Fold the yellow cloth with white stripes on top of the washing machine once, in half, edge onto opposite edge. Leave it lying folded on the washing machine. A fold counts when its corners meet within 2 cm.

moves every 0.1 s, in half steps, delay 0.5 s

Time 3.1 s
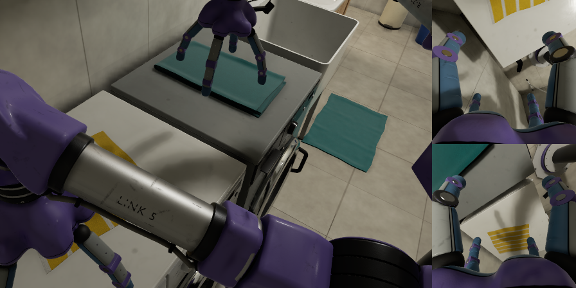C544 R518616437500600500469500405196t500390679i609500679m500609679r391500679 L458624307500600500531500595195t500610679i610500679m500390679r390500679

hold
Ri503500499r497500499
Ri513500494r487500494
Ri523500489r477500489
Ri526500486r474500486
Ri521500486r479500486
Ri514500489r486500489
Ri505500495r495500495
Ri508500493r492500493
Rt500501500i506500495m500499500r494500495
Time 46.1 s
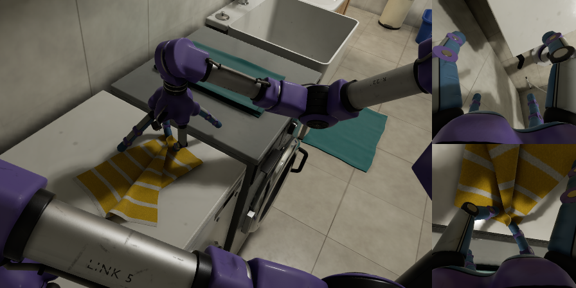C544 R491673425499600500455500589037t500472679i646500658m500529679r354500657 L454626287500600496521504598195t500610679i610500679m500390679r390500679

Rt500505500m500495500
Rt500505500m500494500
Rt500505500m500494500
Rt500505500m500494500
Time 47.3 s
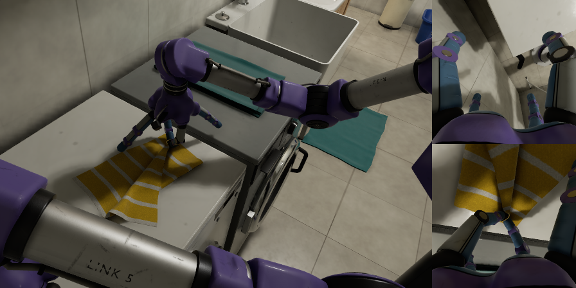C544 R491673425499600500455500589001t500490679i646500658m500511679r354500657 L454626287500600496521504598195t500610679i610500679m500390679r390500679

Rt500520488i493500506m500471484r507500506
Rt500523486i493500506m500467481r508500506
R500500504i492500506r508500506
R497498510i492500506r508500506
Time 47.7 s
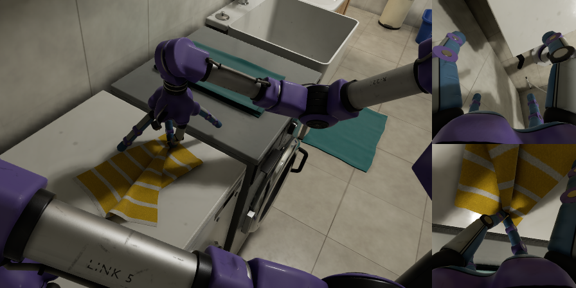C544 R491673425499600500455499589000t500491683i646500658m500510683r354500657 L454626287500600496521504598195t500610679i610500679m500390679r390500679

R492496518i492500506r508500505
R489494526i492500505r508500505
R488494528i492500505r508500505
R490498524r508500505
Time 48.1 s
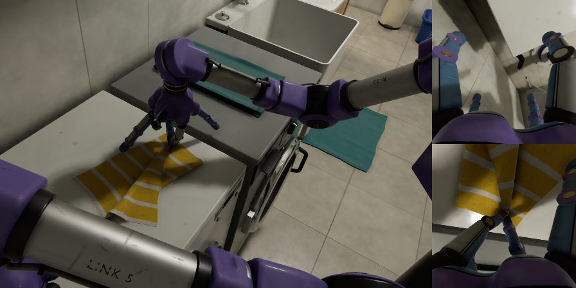C544 R491673425499600500455499589000t500491683i638500664m500506682r363500664 L454626287500600496521504598195t500610679i610500679m500390679r390500679

R494500515i493500504r509500505
Rr507500504
Rr505500502
Ri497500501r504500501
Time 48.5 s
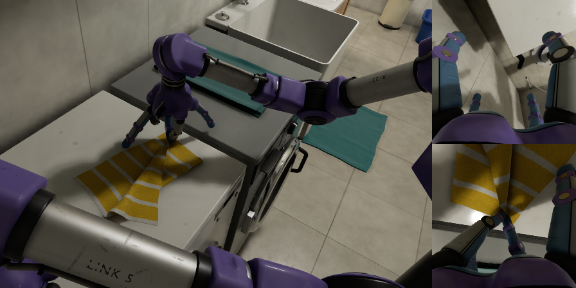C544 R489672430499600500455500589000t500491683i628500671m501506682r372500671 L454626287500600496521504598195t500610679i610500679m500390679r390500679

hold
Ri497500501r502500501
R500498500502496497500i496500501
R498496499506490490500
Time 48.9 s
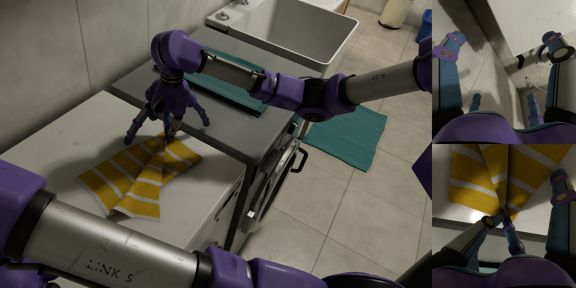C544 R488672432499600500455500589000t500491683i622500675m501506682r381500676 L454626287500600496521504598195t500610679i610500679m500390679r390500679

R497494498509486484500i498500501
R495494497510486483500
R497496498509488484500
R497498498506494490500
R497500501506496494500
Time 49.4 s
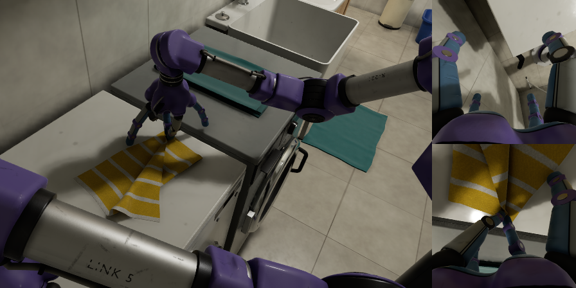C544 R488671432502600502452499588000t500491683i616500677m502506682r385500677 L454626287500600496521504598195t500610679i610500679m500390679r390500679

R495498509505490496500
R490500513502484497500
R488500516501480498500
R486500515501480498500
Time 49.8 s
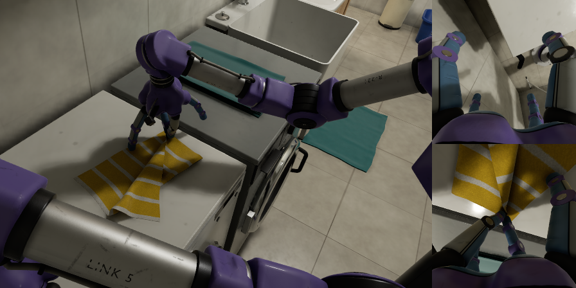C544 R487671431512599508445500584000t500491683i616500677m499507682r385500677 L454626287500600496521504598195t500610679i610500679m500390679r390500679

R486502515501480498500
R489502510502484501500
R496502507502492501500
hold
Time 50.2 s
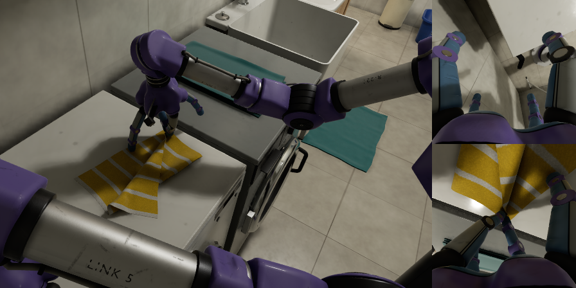C544 R486670434513599511437500578000t500491683i616500677m499506682r385500677 L454626287500600496521504598195t500610679i610500679m500390679r390500679

hold
hold
hold
R497500501504496498500
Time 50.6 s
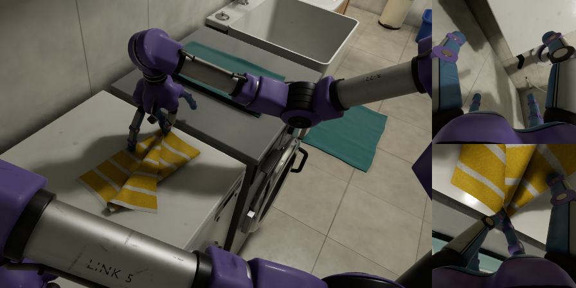C544 R483670436511599512429500570000t500491683i616500677m499506682r385500677 L454626287500600496521504598195t500610679i610500679m500390679r390500679

R494500503505492496500
R490502506503488495500
R489504510501484498500
R494504510494488506500
R500504507487494511500t500523486m501471483r499500500
R502502504488498509500t500513491i507500496m501482490r492500496
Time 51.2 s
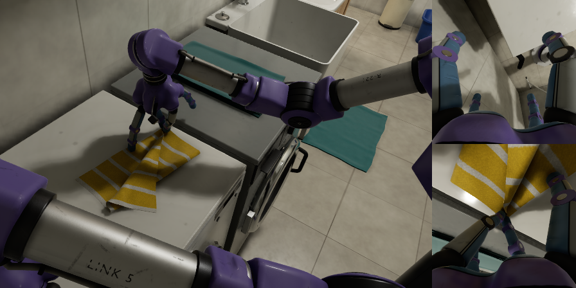C544 R483670436512598514427499568000t500491683i616500677m499506682r385500677 L454626287500600496521504598195t500610679i610500679m500390679r390500679

Rt500496495i519500489m502507499r481500490
Rt500486496i522500486m502521499r472500482
Rt500482498i517500489m502525497
Rt500485499i512500492m501522497r488500490
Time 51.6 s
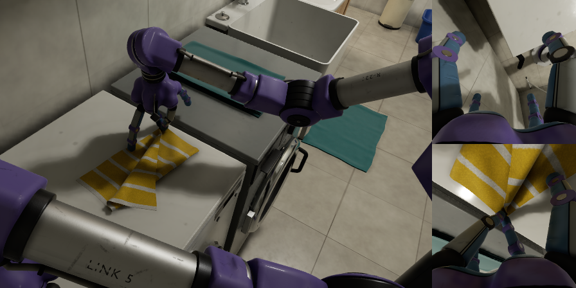C544 R481670438509599511422500562000t500491683i616500677m498506682r385500677 L454626287500600496521504598195t500610679i610500679m500390679r390500679

Rt500494500i507500495m500510499
Ri505500496m500503501
Rt500501500i502500498
Ri504500496
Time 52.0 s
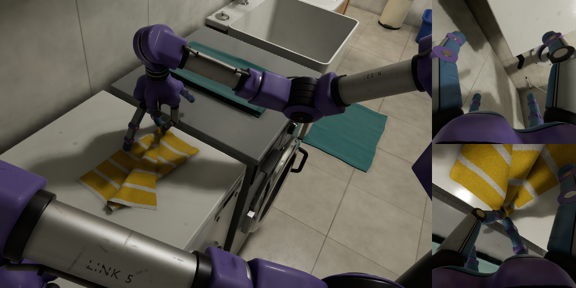C544 R481670438506600507422500562021t500478679i637500664m500519679r359500662 L454626287500600496521504598195t500610679i610500679m500390679r390500679

Rm500499500
hold
Ri504500496
Ri503500497
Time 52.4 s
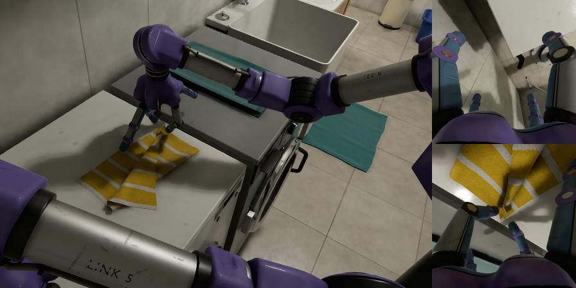C544 R481670438506600507422500562038t500471679i643500660m500529679r354500658 L454626287500600496521504598195t500610679i610500679m500390679r390500679

R500488496499496502500t500502500m500497499
R499468486498486503500t500506497i501500499m500490495r504500503
R500456465496478507500t500502499i504500497m500496498r501500500
R500458442496476507500t500506497i501500499m500490496r504500503
R498468420496476507500t500499501i504500496m500501501r498500498
R497476407496478507500t500505498i499500501m500494497r502500502
R496486400496478507500t500495502i503500498m500506503r497500498
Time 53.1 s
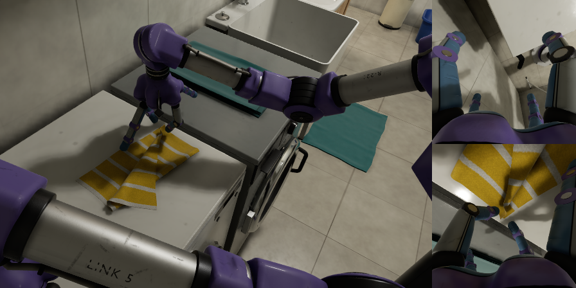C544 R481667437504600507419499559031t500474678i642500661m500524678r355500659 L454626287500600496521504598195t500610679i610500679m500390679r390500679

R497492398496476507500t500497502m500507503r497500498
R497498398496476507500m500507504
R497502398498476508500
R497506398499476506500i502500498
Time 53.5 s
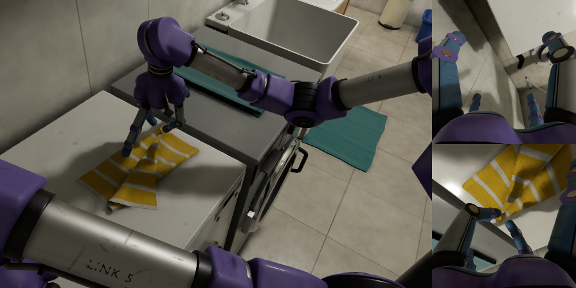C544 R481660421497600504410495544022t500477677i644500659m500519675r357500659 L454626287501600496521504598195t500610679i610500679m500390679r390500679

R497510398499478502500
R495514402500478500500
R497518407500476496500
R496522421501476494500i503500497
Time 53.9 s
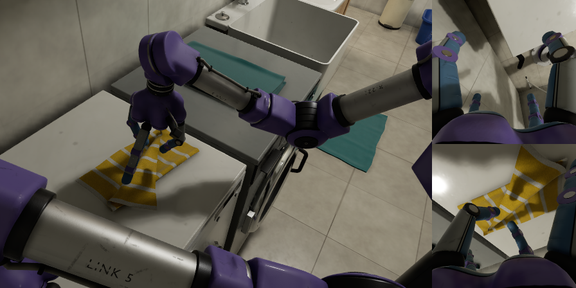C544 R480659400491600501404491527032t500474679i644500659m500525679r354500657 L454626287501600496521504598195t500610679i610500679m500390679r390500679

R496526440502478489500
R497524461501482491500
hold
R502502497
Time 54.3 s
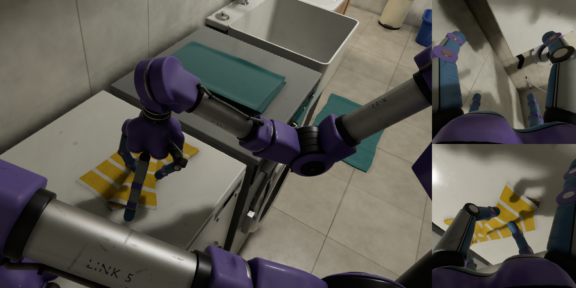C544 R479662379491600499401491510032t500474679i644500660m500526679r354500657 L454626287501600496521504598195t500610679i610500679m500390679r390500679

R500498500500500500500
R500500500
hold
hold
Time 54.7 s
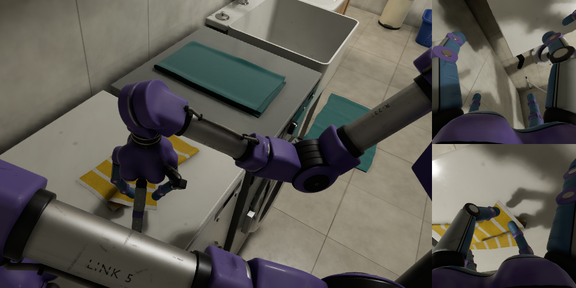C544 R479666370496600499400496498032t500474679i644500660m500526679r354500657 L454626287500600496521504598195t500610679i610500679m500390679r390500679

R500500500
R498510499500502500500
R497526501499504497500
R495536501500506496500
R496534502500506496500
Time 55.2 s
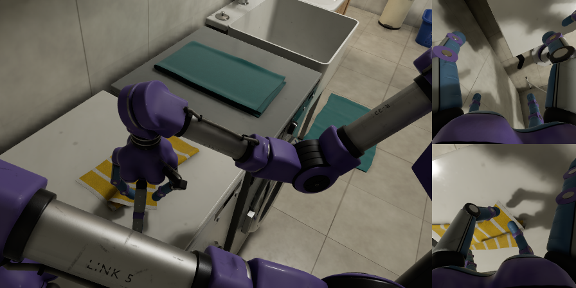C544 R479666370496600499400496498032t500474679i644500660m500526679r354500657 L454626287500600496521504598195t500610679i610500679m500390679r390500679

R497524501
R500514500
R500508500500500500500
R500506500
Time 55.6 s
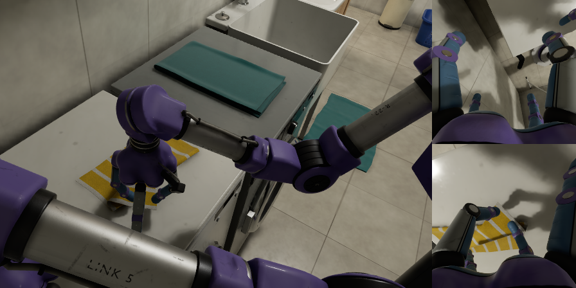C544 R479671370498600500400498501032t500474679i644500660m500526679r354500657 L454626287500600496521504598195t500610679i610500679m500390679r390500679

R500506500
Rt500499501m500501500
hold
hold
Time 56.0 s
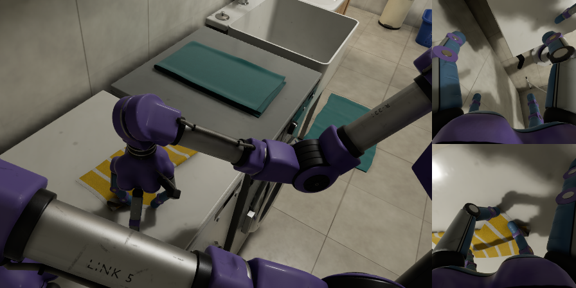C544 R478674370499600500400499502031t500475678i644500660m500525679r354500657 L454626287500600496521504598195t500610679i610500679m500390679r390500679

Rt500504501i502500498m500496501
hold
Rt500504500m500496500
Rt500505500m500495500
Rm500495500
Rt500504501
Rt500504501m500496501
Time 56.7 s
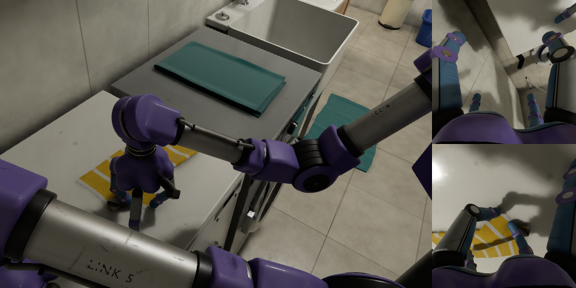C544 R478674370500600500400500502026t500478679i643500660m500523679r354500657 L454626287500600496521504598195t500610679i610500679m500390679r390500679

Rt500504501m500496501
Rt500504500m500496500
Rt500504500m500495500
Rt500504500m500495500
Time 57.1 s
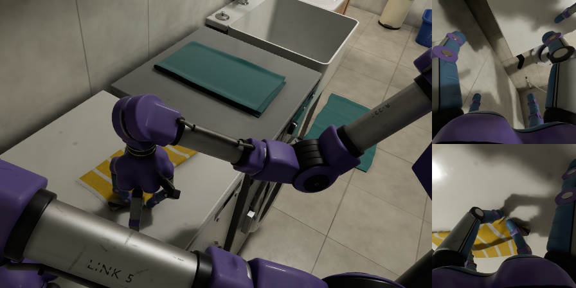C544 R478674370499600500400499502012t500485678i643500661m500516678r354500657 L454626287500600496521504598195t500610679i610500679m500390679r390500679

Rt500504500m500498500
Rt500504498m500495497r501500501
Rt500510494i500500499m500485491r504500504
Rt500515491i496500503m500477486r507500506
